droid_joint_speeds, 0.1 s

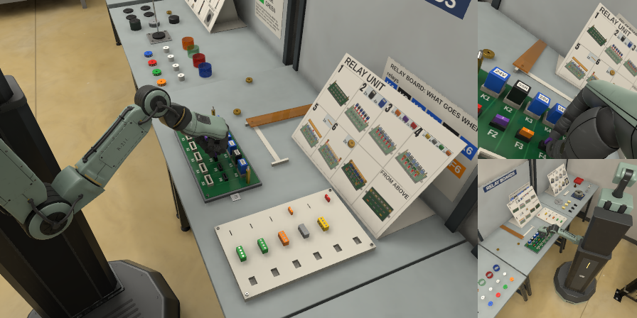R joints -99 2 115 -22 -80 30, 62 510 47, 4 9 -100, 41 91 9, 0, tips 19 47 148, 23 65 151, 8 54 76, -13 51 67. Torso joints 633. Base. Camera 718 96 784, -56 43 -71, 61 79 -1

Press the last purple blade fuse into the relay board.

[0.00, 0.00, 0.00, 0.00, 0.00, 0.00, 1.00, 0.027, 0.062, -0.021, 0.016, -0.066, -0.037, 0.000, 0.000, 0.000, 0.000, 0.000, 0.011, 0.000, 0.000, 0.000, 0.00]
